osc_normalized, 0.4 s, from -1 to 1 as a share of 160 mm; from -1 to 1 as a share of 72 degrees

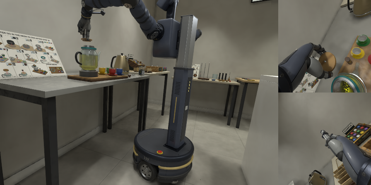R 388 -548 1169, 36 93 8, 90 -37 23, 0, tips 64 96 80, 23 80 105, 5 84 111, -13 79 106, -32 68 91. L 397 529 1073, 2 0 -100, -93 36 -2, 68, tips 15 -5 125, 24 -88 126, 6 -88 125, -10 -43 56, -22 -41 51. Base. Camera -601 1156 931, 61 -77 -19, -77 -63 7

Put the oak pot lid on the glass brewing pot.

[0.003, 0.003, -0.002, 0.000, 0.000, 0.000, 1.00, 0.000, 0.000, 0.000, 0.000, 0.000, 0.000, 0.000, 0.000, 0.000, 0.000, 0.000, 0.000, 0.000, 0.000, 0.000, -0.462, 0.194, -0.091, 0.001, 0.002, -0.054, -0.11, 0.000, 0.000, 0.000, 0.000, 0.000, 0.000, 0.000, 0.000, 0.000, 0.000, 0.000, 0.000, 0.000, 0.000, 0.000, 0.000, 0.000, 0.000]
